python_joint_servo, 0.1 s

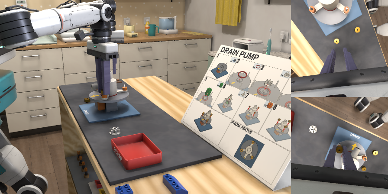R joints 105 23 -94 80 -76 94 -158, 511 -103 116, 0 0 -100, -58 81 0, 22. L joints 107 26 -94 80 -76 95 -35, 515 126 128, 0 0 -100, -100 0 0, 28. Torso joints 307. Camera 613 -1081 416, 4 95 -32, 100 -4 0
right.servo_j([1.838, 0.399, -1.644, 1.396, -1.331, 1.646, -2.764])
right.gripper.move(0.022)
left.servo_j([1.862, 0.448, -1.646, 1.402, -1.325, 1.665, -0.619])
left.gripper.move(0.028)
torso.move(0.307)

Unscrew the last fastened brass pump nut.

right.servo_j([1.837, 0.395, -1.644, 1.390, -1.332, 1.647, -2.766])
right.gripper.move(0.037)
left.servo_j([1.862, 0.448, -1.646, 1.401, -1.325, 1.665, -0.620])
